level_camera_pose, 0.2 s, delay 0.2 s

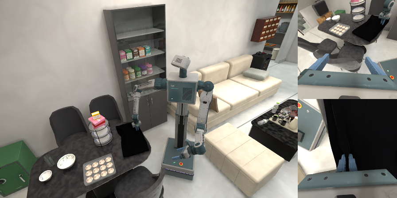R -255 1382 1403, -2 100 0, -94 -1 -35, 8. L 141 1063 775, -79 56 23, 45 29 85, 110. Camera 2162, -4 55 83, 100 8 0
R436846601498600500406499465008 L535766444421556523545529585110

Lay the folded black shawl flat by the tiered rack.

R439846602500600500406500465048 L535766444421556523545529584110
